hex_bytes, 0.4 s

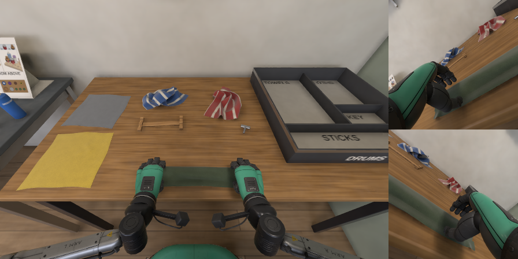R 141 507 244, 0 86 50, 0 -50 86, 39, tips 16 21 124, 21 74 125, 4 75 125, -12 75 122, -27 77 110. L -114 508 248, 0 86 51, 0 51 -86, 38, tips 16 -21 124, 21 -75 125, 4 -74 125, -13 -75 121, -27 -76 109. Base. Head 0 43. Camera 535, 0 74 67, 100 0 0

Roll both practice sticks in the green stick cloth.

7E27907CA8008008008E38008008008008008008008008008008008008008008007EF84F7C58008008008BC7F78147FC800800800800800800800800800800800800800800800800800
